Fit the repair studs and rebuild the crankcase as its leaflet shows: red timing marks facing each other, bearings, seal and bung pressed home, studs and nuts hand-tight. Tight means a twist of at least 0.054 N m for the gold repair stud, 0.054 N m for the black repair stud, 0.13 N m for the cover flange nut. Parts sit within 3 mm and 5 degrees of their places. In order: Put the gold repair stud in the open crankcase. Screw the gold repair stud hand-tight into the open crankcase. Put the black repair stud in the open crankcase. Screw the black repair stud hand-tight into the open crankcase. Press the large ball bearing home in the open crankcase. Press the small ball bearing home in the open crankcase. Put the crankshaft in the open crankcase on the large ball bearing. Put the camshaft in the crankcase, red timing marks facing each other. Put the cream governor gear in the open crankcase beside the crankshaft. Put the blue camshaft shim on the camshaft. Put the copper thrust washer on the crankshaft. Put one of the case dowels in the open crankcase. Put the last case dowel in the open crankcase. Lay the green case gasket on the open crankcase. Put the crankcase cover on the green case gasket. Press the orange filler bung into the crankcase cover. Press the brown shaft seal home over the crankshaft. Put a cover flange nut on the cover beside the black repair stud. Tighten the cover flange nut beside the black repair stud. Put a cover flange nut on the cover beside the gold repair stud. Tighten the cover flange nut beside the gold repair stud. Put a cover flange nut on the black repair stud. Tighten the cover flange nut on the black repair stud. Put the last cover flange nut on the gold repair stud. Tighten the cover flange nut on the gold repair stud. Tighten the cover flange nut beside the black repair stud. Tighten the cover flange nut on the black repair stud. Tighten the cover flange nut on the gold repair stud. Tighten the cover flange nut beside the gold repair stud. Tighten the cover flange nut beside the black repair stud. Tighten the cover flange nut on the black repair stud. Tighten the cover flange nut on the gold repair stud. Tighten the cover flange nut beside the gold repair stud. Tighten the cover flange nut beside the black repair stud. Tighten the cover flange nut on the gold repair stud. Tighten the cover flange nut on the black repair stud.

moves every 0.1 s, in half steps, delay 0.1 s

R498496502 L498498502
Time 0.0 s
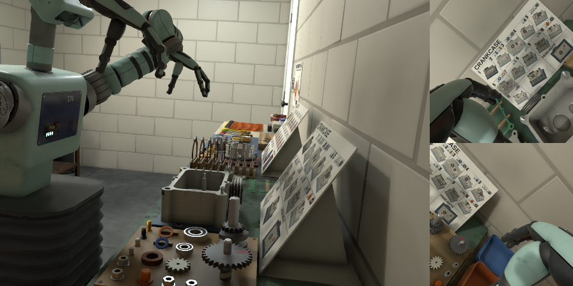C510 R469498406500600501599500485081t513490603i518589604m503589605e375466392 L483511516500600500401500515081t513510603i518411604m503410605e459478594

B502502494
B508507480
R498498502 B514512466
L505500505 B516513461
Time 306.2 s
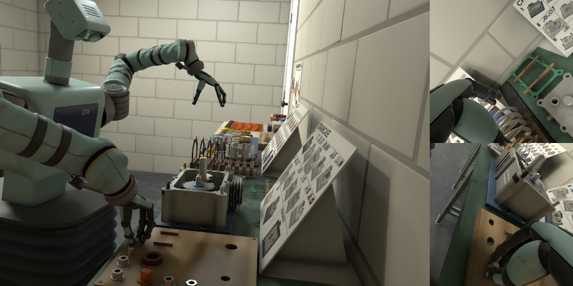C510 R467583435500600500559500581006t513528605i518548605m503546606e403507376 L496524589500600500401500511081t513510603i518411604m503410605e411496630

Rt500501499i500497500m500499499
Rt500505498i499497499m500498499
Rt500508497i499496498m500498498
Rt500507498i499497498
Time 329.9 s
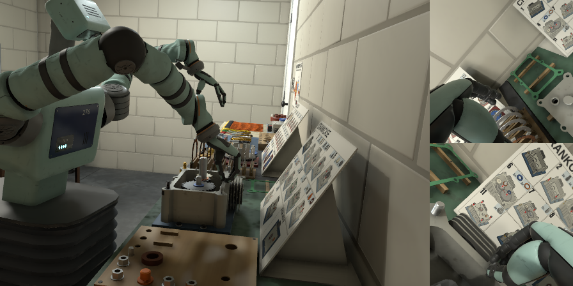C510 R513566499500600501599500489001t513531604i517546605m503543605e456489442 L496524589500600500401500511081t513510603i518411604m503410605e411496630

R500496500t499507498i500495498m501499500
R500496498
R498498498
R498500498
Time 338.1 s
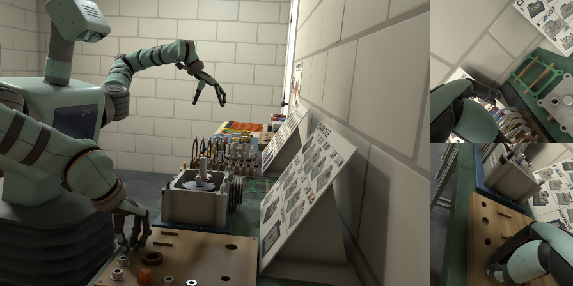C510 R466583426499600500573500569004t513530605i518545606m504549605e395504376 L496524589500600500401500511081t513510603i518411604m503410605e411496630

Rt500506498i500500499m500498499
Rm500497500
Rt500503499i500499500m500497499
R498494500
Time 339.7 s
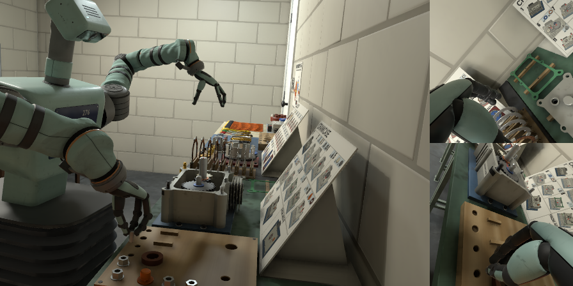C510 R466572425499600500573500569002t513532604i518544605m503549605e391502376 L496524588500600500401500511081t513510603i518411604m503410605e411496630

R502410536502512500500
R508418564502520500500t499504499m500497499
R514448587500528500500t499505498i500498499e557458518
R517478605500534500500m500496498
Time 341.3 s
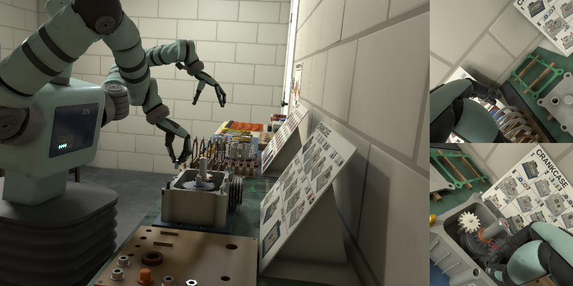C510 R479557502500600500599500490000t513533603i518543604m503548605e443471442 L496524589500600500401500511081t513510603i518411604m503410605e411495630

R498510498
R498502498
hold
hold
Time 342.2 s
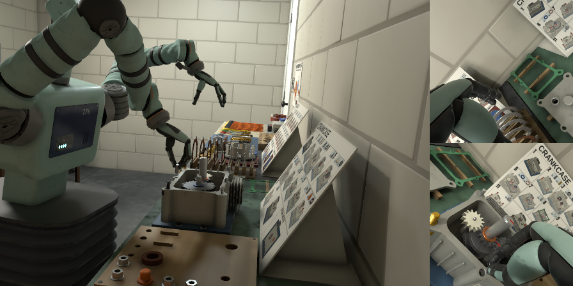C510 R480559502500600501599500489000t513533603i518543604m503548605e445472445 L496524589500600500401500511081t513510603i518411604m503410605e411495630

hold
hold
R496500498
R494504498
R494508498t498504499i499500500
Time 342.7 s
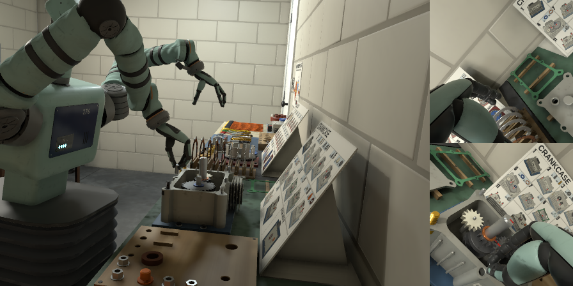C510 R479560502500600501599500489000t513533603i518543604m503548605e445472444 L496524589500600500401500511081t513510603i518411604m503410605e411495630

R496508498
R498508498
R498506498
R498506498
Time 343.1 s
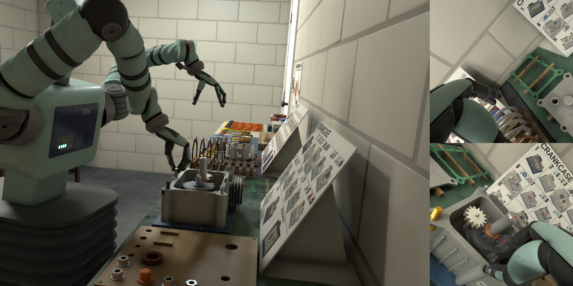C510 R479562502500600501599500489001t513533604i517543604m503549605e446473445 L496524589500600500401500511081t513510603i518411604m503410605e411495630

R498506498
R498496498
Ri501498500
hold
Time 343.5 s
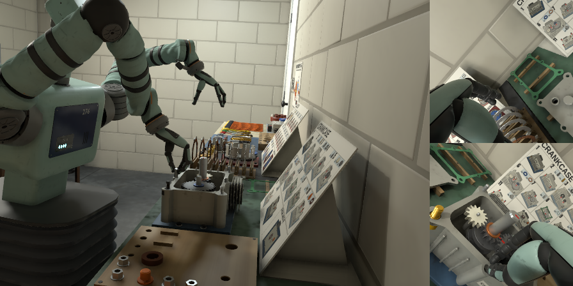C510 R479563502500600501599500489001t513533604i517543604m503548605e446474445 L496524589500600500401500511081t513510603i518411604m503410605e411495630

hold
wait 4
R498498498
R498500498
hold
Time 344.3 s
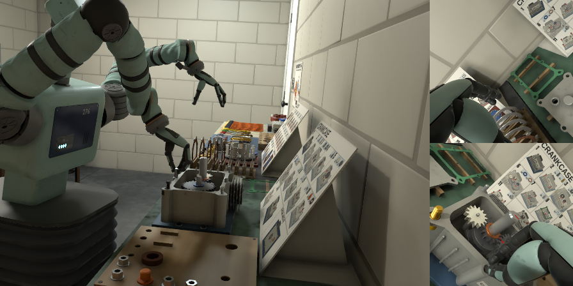C510 R479563502500600501599500489000t512533604i518542605m503548605e446474445 L496524589500600500401500511081t513510603i518411604m503410605e411495630

R498500498
hold
R496500498
hold
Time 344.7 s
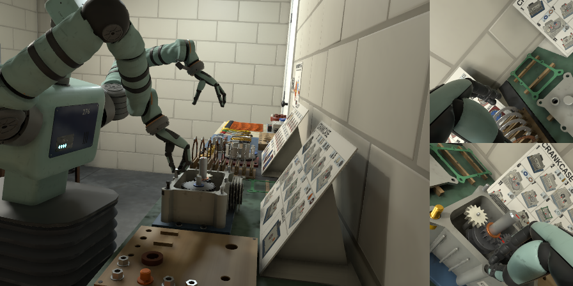C510 R479563502500600501599500489000t512533604i518542605m503548605e446474445 L496524589500600500401500511081t513510603i518411604m503410605e411495630

hold
R498496500
R500494498
R498496496
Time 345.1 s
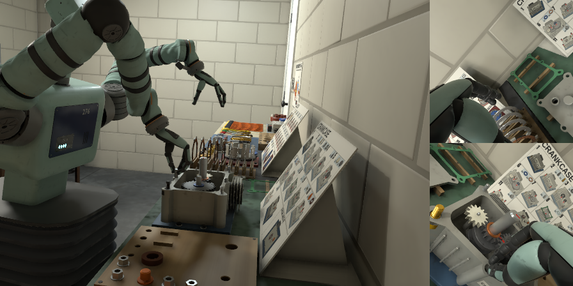C510 R479563502500600501599500489000t512533604i518542605m503548605e446474445 L496524589500600500401500511081t513510603i518411604m503410605e411495630

R496496496
R494494498
hold
hold
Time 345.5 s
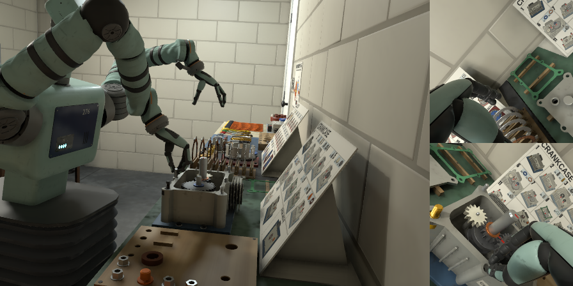C510 R479563502500600501599500489000t512533604i518542605m503548605e446474445 L496524589500600500401500511081t513510603i518411604m503410605e411495630

R498500500
hold
R498500498
hold
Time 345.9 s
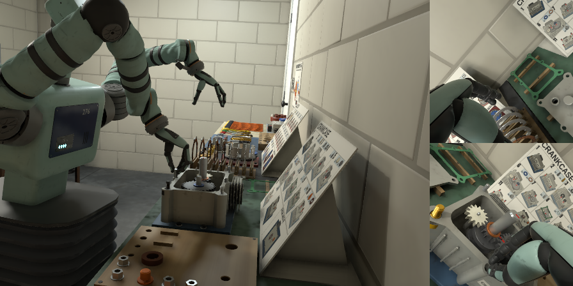C510 R479563502500600501599500489000t512533604i518542605m503548605e446474445 L496524589500600500401500511081t513510603i518411604m503410605e411495630

hold
R498500498
hold
hold
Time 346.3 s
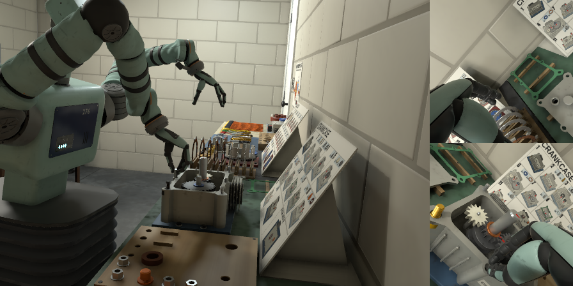C510 R479563502500600501599500489000t512533604i518542605m503548605e446474445 L496524589500600500401500511081t513510603i518411604m503410605e411495630

R500498498
R500494500
R498496502
hold
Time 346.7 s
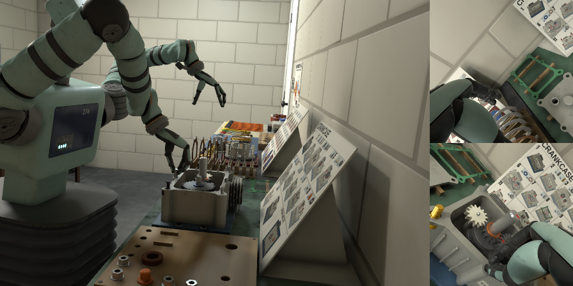C510 R479563502500600501599500489000t512532604i518542605m503548605e446474445 L496524589500600500401500511081t513510603i518411604m503410605e411495630

R500494498
hold
hold
R498498498
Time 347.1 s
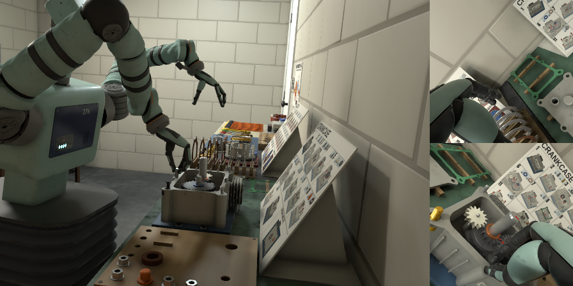C510 R480563502500600501599500489000t512532604i518542605m503548605e446474445 L496524589500600500401500511081t513510603i518411604m503410605e411495630

R498500498
hold
R496500498
hold
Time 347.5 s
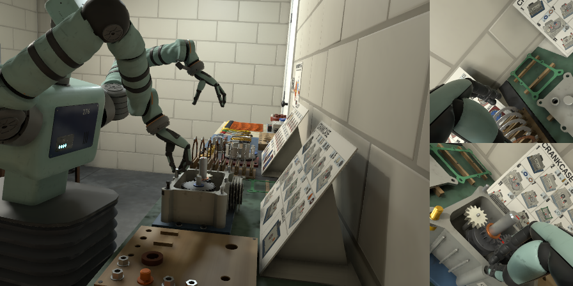C510 R480563502500600501599500489000t512533604i518542605m503548605e446474445 L496524589500600500401500511081t513510603i518411604m503410605e411495630

R498500498
hold
R496498498
hold
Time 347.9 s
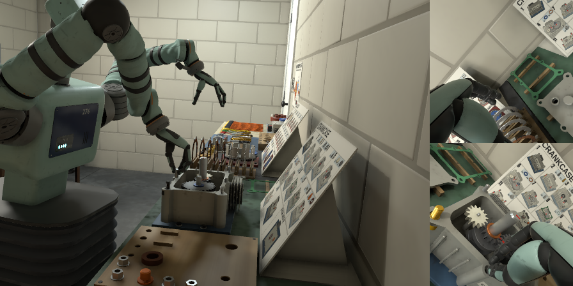C510 R480563502500600501599500489000t512533604i518542605m503548605e447474446 L496524589500600500401500511081t513510603i518411604m503410605e411495630

R500496496
hold
R498496496
R496494496
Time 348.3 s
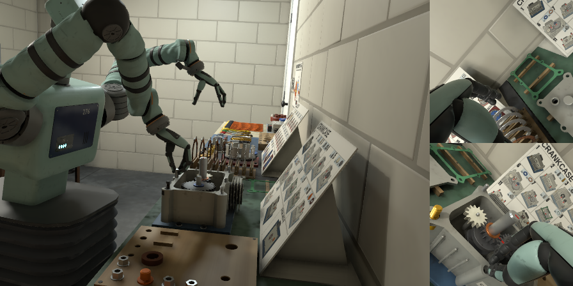C510 R480563502500600501599500489000t512532604i518542605m503548605e446474445 L496524589500600500401500511081t513510603i518411604m503410605e411495630

hold
R496496498
hold
R498498498
R498500498
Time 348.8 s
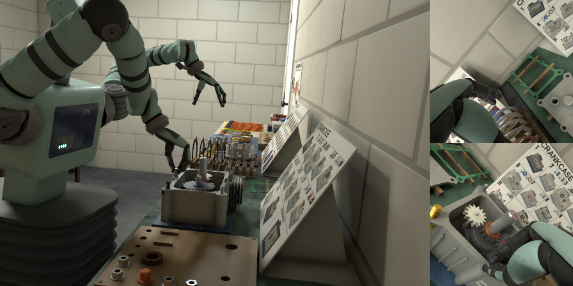C510 R479563502500600501599500489000t512532604i518542605m503548605e446474445 L496524589500600500401500511081t513510603i518411604m503410605e411495630

hold
R498500498
hold
R498500498
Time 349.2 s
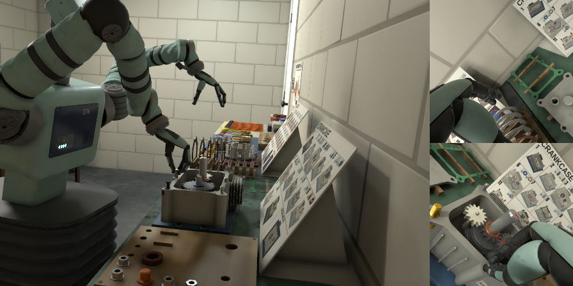C510 R479563502500600501599500489000t512533604i518542605m503548605e446474445 L496524589500600500401500511081t513510603i518411604m503410605e411495630

R496500500
R498498500
R496496498
R494496496
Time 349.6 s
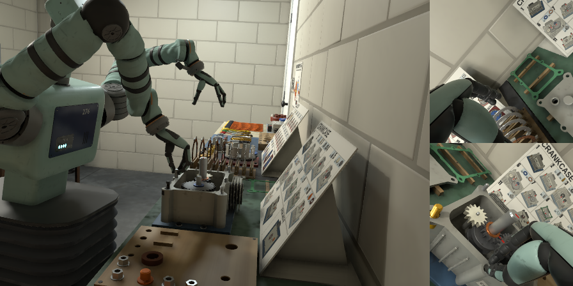C510 R479563502500600501599500489000t512532604i518542605m503548605e446474445 L496524589500600500401500511081t513510603i518411604m503410605e411495630

R496496498
R496494500
R494494502
R496496500
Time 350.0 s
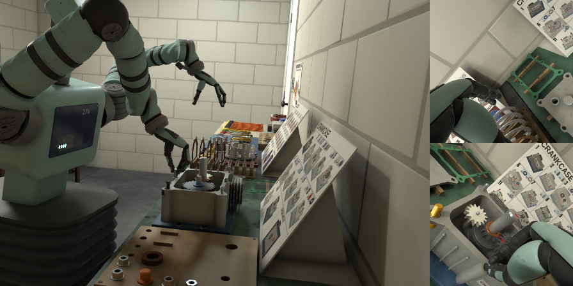C510 R479563502500600501599500489000t512532604i518542605m503548605e446474445 L496524589500600500401500511081t513510603i518411604m503410605e411495630

hold
R498498498
R498500498
hold
hold
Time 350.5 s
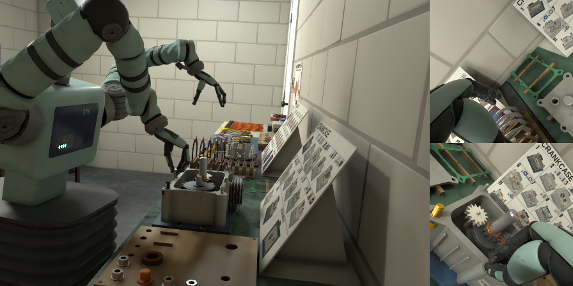C510 R479563502500600501599500489000t512532604i518542605m503548605e446474445 L496524589500600500401500511081t513510603i518411604m503410605e411495630

R498500498
hold
R498500498
hold
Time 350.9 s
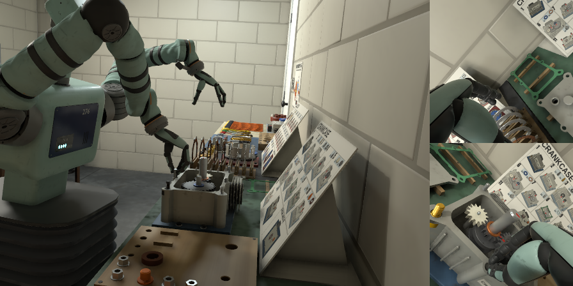C510 R479563502500600501599500489000t512532604i518542605m503548605e446474445 L496524589500600500401500511081t513510603i518411604m503410605e411495630

R498498500
R498496500
R498496498
R498498498
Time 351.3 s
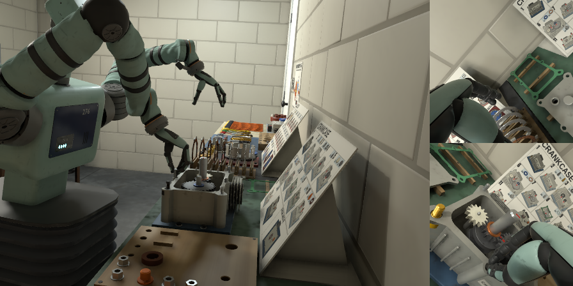C510 R479563502500600501599500489000t512532604i518542605m503548605e446474446 L496524589500600500401500511081t513510603i518411604m503410605e411495630

R496500498
R496500498
R498500498
R498500500
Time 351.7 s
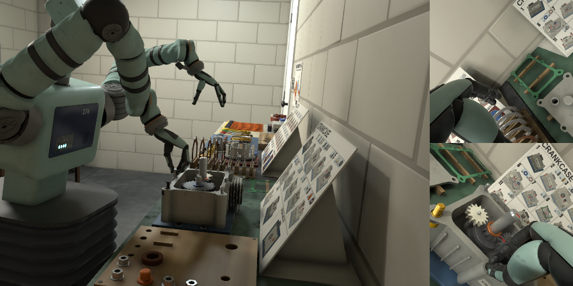C510 R479563502500600501599500489000t512532604i518542605m503548605e446474446 L496524589500600500401500511081t513510603i518411604m503410605e411495630

R498496502
R498496500
R498498498
R498500498
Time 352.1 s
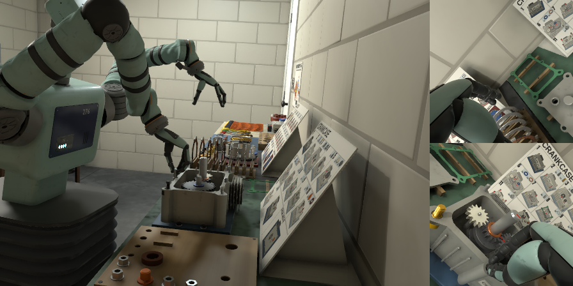C510 R479563502500600501599500489000t512532604i518542605m503548605e446474446 L496524589500600500401500511081t513510603i518411604m503410605e411495630

R498500498
R498500498
R498502498
R498500498
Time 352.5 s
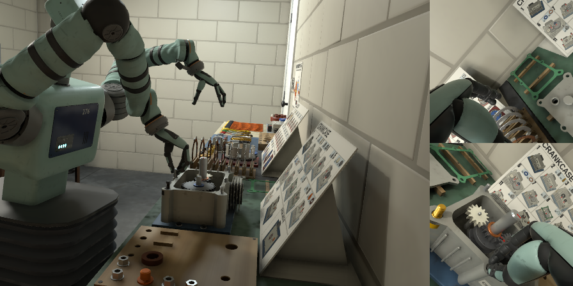C510 R479563502500600501599500489000t512532604i518542605m503548604e446474446 L496524589500600500401500511081t513510603i518411604m503410605e411495630

hold
hold
R498498498t498504499
R498500498m501497499
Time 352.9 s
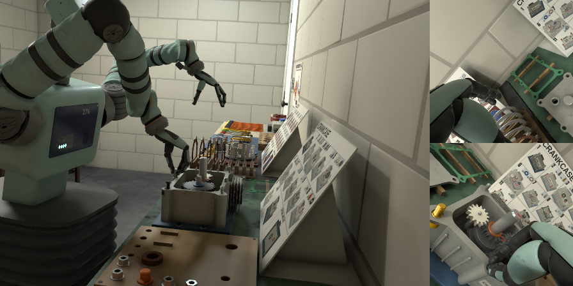C510 R479564502500600501599500489000t512533604i518542605m503548604e447474446 L496524589500600500401500511081t513510603i518411604m503410605e411495630

R498502498
Rt499505498
hold
hold
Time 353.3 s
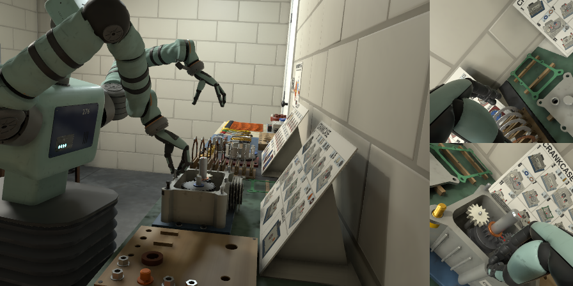C510 R479564502500600501599500489000t512532604i518542605m504548605e447474446 L496524589500600500401500511081t513510603i518411604m503410605e411495630

hold
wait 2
R496496498
hold
R498496496
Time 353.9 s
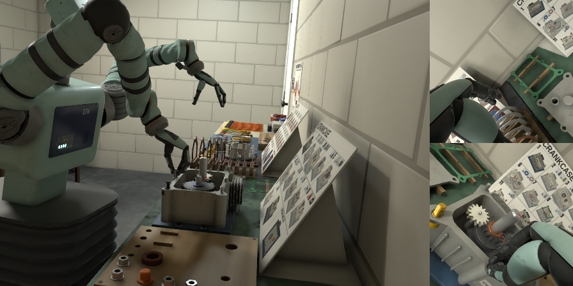C510 R479564502500600501599500489000t512532604i518542605m504548605e447474446 L496524589500600500401500511081t513510603i518411604m503410605e411495630

R498494500
R498494502
R498498502
hold
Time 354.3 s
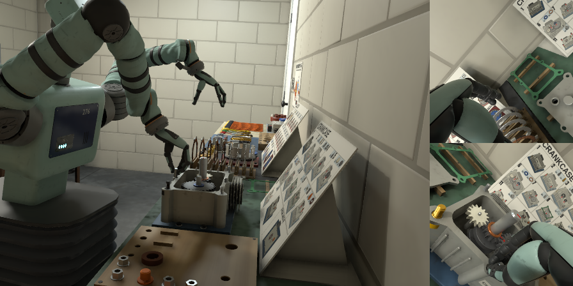C510 R479563503500600501599500489000t512532604i518542605m504549605e446474446 L496524589500600500401500511081t513510603i518411604m503410605e411495630

hold
R498500498
hold
R498500498
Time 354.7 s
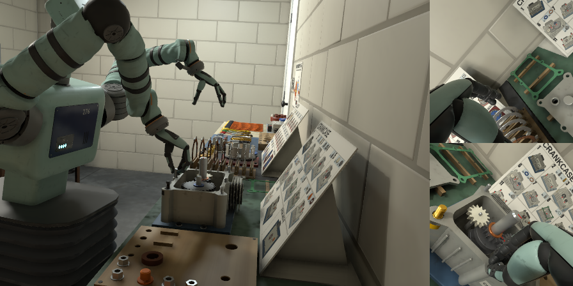C510 R479564503500600501599500489000t512532604i518542605m504549605e447474446 L496524589500600500401500511081t513510603i518411604m503410605e411495630

hold
R496498496
R498496496
R500496496
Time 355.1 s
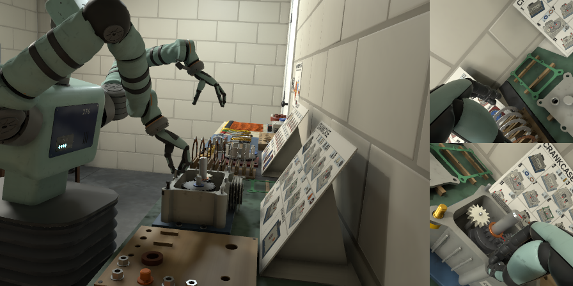C510 R479564503500600501599500489000t512533604i518542605m504549605e447474446 L496524589500600500401500511081t513510603i518411604m503410605e411495630

R500496496
R500494496
R498494496
hold
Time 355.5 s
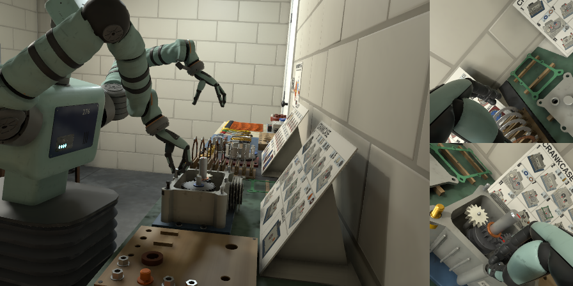C510 R479563502500600501599500489000t512533604i518542605m504549605e447474445 L496524589500600500401500511081t513510603i518411604m503410605e411495630

R496498498t499504499i499499499
hold
R498500498
hold
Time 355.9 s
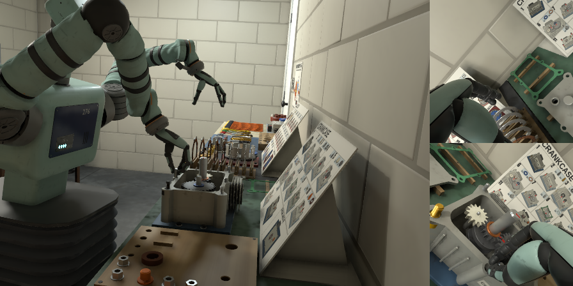C510 R479563502500600501599500489000t512532604i517542604m504549605e446474445 L496524589500600500401500511081t513510603i518411604m503410605e411495630

R498500500
Ri501500500
Rt500503499i500501500m500497499
Rt500504499
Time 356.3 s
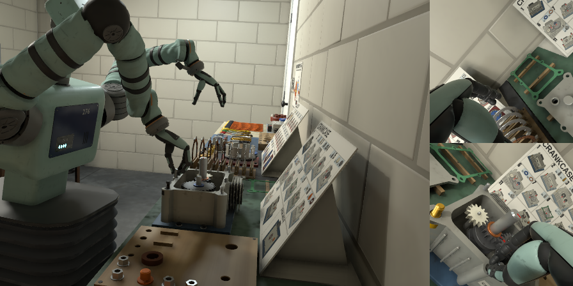C510 R479564502500600501599500489000t512532604i517542604m504549605e447474446 L496524589500600500401500511081t513510603i518411604m503410605e411495630

R496498496
R494496496
R494496498i500499500
R496494500
